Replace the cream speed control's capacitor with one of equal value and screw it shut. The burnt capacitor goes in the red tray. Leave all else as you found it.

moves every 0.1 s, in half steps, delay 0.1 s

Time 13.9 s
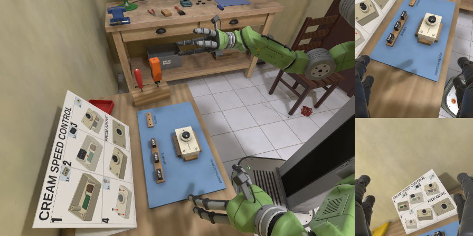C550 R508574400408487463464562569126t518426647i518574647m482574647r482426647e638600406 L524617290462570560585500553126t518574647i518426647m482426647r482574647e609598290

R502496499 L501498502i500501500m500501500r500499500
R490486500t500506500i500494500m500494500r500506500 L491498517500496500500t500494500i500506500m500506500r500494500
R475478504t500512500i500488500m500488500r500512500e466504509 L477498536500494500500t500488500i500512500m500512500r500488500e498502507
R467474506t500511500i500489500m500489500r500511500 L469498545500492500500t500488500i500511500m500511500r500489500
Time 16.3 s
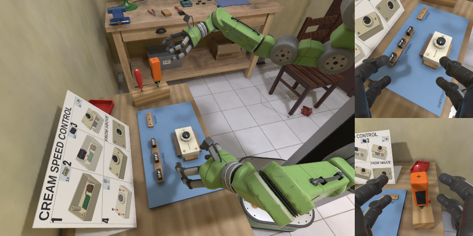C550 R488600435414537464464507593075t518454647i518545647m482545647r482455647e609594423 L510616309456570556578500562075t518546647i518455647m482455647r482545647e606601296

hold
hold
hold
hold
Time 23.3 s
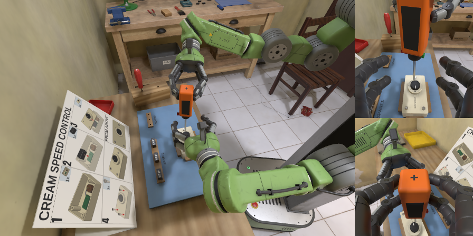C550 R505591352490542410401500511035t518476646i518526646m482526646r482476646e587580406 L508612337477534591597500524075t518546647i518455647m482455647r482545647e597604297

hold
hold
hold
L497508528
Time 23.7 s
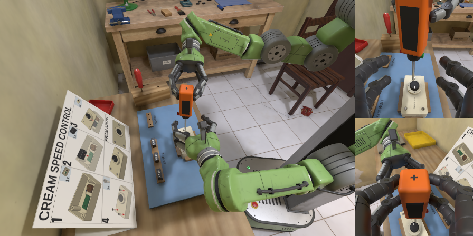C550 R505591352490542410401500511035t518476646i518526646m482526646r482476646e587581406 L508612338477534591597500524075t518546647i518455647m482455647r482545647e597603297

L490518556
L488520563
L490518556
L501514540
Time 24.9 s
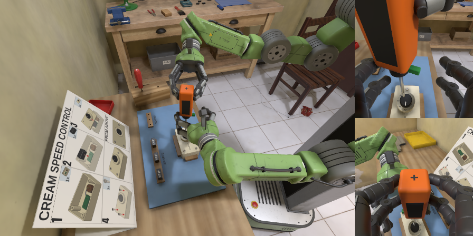C550 R505591352490542410401500511034t518476646i518526646m482526646r482475646e587581406 L510617352477535591597500524078t518546647i518452647m482455647r482545647e601607303

L471496495i500503500
L483484465
L504474433i500500499
L517476421495494497500i500499500
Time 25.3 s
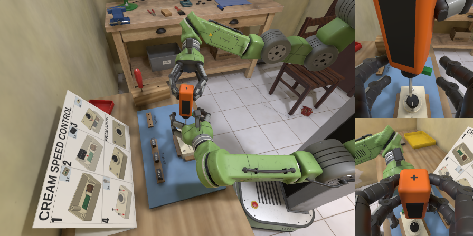C550 R505591353490542410401500511034t518476646i518526646m482526646r482476646e587581406 L506616349478534591597500524075t518546647i518455647m482455647r482545647e596605301

R506496495500502500500 L518484425488488494500i500499500
R503498475500508500500 L517492431481482492500
R501502453500516500500 L513500436479478489500
R501504443498520501500 L512504437479476489500
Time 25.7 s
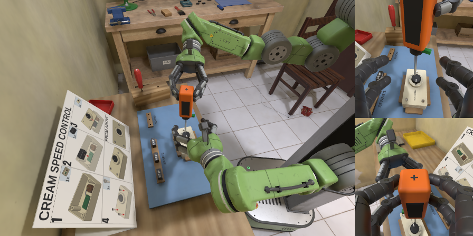C550 R505591350487542410401500514034t518476646i518526646m482526646r482476646e588582405 L509613333472542586595499532076t518546647i518454647m482455647r482545647e600603297

R501506443498520501500 L512504437476474489500
R501512456500514500500 L510504439476474489500
R503520472500508500500 L510504439476474489500
R503530488 L510506441476476489500
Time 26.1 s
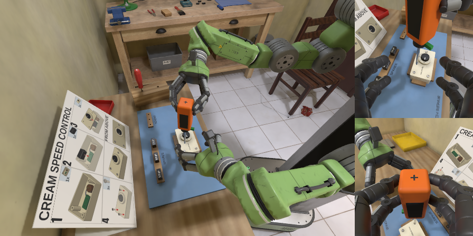C550 R504593339476542412403500526034t518476646i518526646m482526646r482476646e593587400 L510615319461558571587498549076t518546647i518454647m482455647r482545647e605602297

R503534498498502501500 L511504446477478490500
R502520503 L507502467485484494500
L504498489495494497500
hold
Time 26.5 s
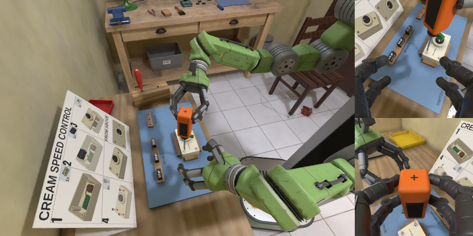C550 R504599337475542413404500528034t518476646i518526646m482526646r482476646e595591399 L511616307455570555578500563076t518546647i518454647m482455647r482545647e607601296

hold
hold
hold
L501500502
R504496505
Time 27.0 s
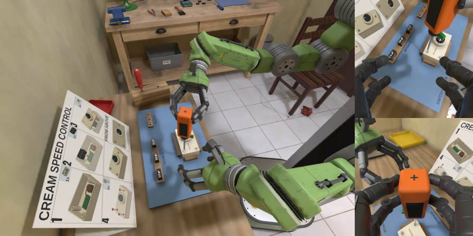C550 R504599337474542413404500528034t518476646i518526646m482526646r482476646e595591399 L511616307456571555578500563076t518546647i518454647m482455647r482545647e607601296

hold
hold
hold
R503506500
R503516500
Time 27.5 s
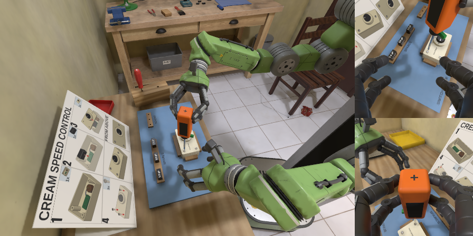C550 R504599337474542413404500528034t518476646i518526646m482526646r482476646e595591399 L511617307456571555578500563076t518546647i518454647m482455647r482545647e607601296

R503518500
R504514502
R504514502t500536481
R504518502502500499500
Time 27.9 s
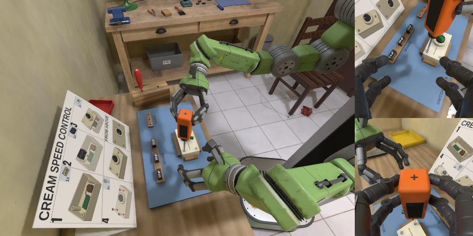C550 R504602337474541413404499528034t519476646i518526646m482526646r482476646e596592399 L511617307456571555578500563076t518546647i518454647m482455647r482545647e607601296

R501520502
hold
hold
hold
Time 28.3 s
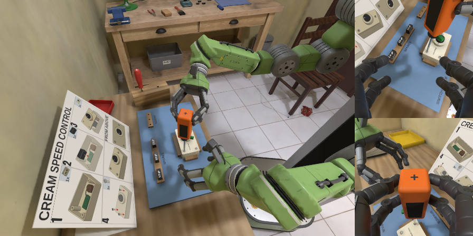C550 R504602337474541412404499528034t519476646i518527646m482526646r482476646e596592399 L512616307456571555578500563076t518546647i518454647m482455647r482545647e607601296

hold
hold
R503520500
hold
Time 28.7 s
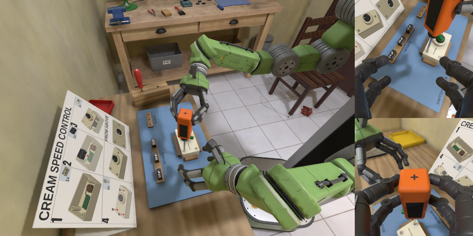C550 R504602337474541412404499528034t519476646i518527646m482526646r482476646e595592399 L512616307456571555578500563076t518546647i518454647m482455647r482545647e607601296

hold
hold
hold
hold
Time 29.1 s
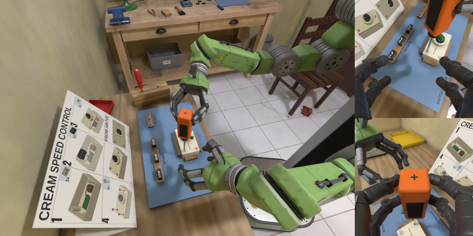C550 R504602337474541412404499528034t519476646i518527646m482526646r482476646e595592399 L512616307456571555578500563076t518546647i518454647m482455647r482545647e607601296

hold
hold
R503522500
hold
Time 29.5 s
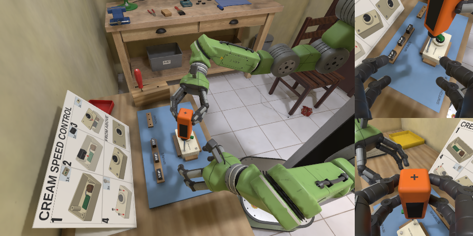C550 R504601337474541412404499528034t519476646i518527646m482526646r482476646e595592399 L512616307456571555578500563076t518546647i518454647m482455647r482545647e607601296

hold
hold
R503522500503500498500
hold
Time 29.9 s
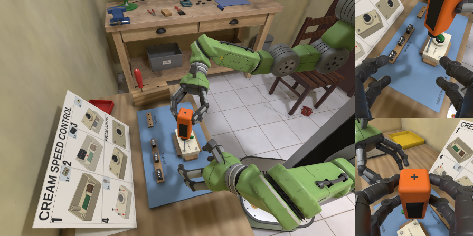C550 R504601337474541412404499528034t519476646i518527646m482526646r482476646e595592399 L512616307456571555578500563076t518546647i518454647m482455647r482545647e607601296

hold
hold
hold
hold
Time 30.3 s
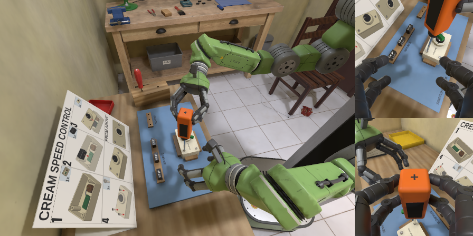C550 R504601337474541413404499528034t519476646i518527646m482526646r482476646e596592399 L512616307456571555578500563076t518546647i518454647m482455647r482545647e607601296

hold
hold
R503522500
hold
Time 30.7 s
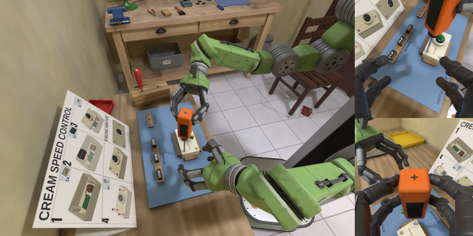C550 R504601337474541413404499528034t519476646i518527646m482526646r482476646e596592399 L512616307456571555578500563076t518546647i518454647m482455647r482545647e607601296

R503520500
hold
hold
hold
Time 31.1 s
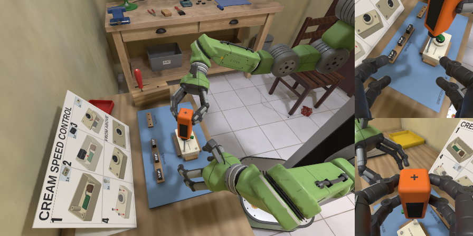C550 R504601337474541413404499528034t519476646i518527646m482526646r482476646e596592399 L512616307456571555578500563076t518546647i518454647m482455647r482545647e607601296

hold
hold
hold
hold
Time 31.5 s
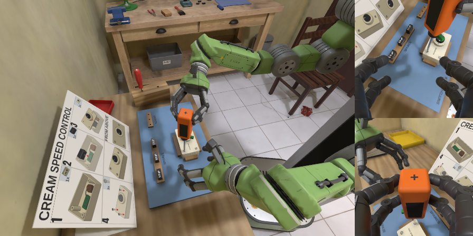C550 R504601337474541413404499528034t519476646i518527646m482526646r482476646e596592399 L512616307456571555578500563076t518546647i518454647m482455647r482545647e607601296

R501518502
hold
hold
hold
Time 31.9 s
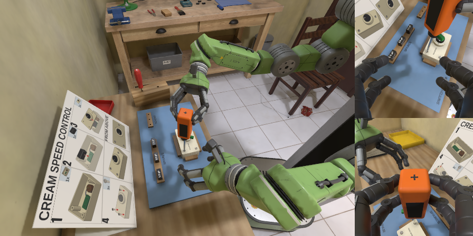C550 R504601337474541413404499528034t519476646i518527646m482526646r482476646e596592399 L512616307456571555578500563076t518546647i518454647m482455647r482545647e607601296

hold
hold
hold
R503518500
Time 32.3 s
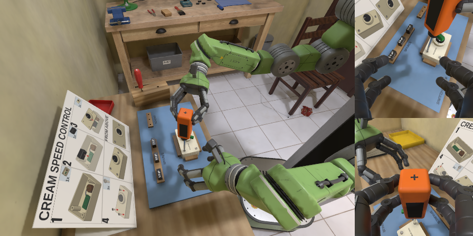C550 R504601337474541413404499528034t519476646i518527646m482526646r482476646e596592399 L512616307456571555578500563076t518546647i518454647m482455647r482545647e607601296

hold
hold
hold
hold
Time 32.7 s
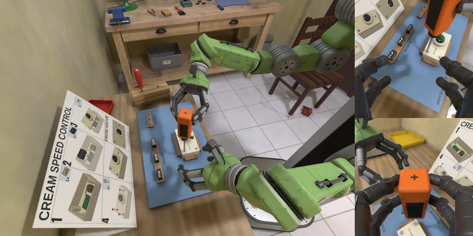C550 R504601337474541413404499528034t519476646i518527646m482526646r482476646e596592399 L512616307456571555578500563076t518546647i518454647m482455647r482545647e607601296

hold
hold
hold
hold
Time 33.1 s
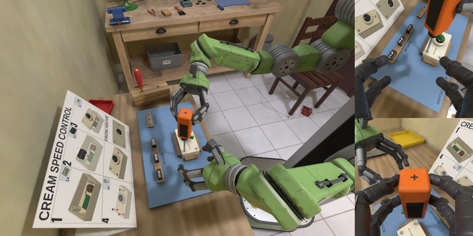C550 R504601337474541413404499528034t519476646i518527646m482526646r482476646e596592399 L512616307456571555578500563076t518546647i518454647m482455647r482545647e607601296

hold
hold
hold
R503498500
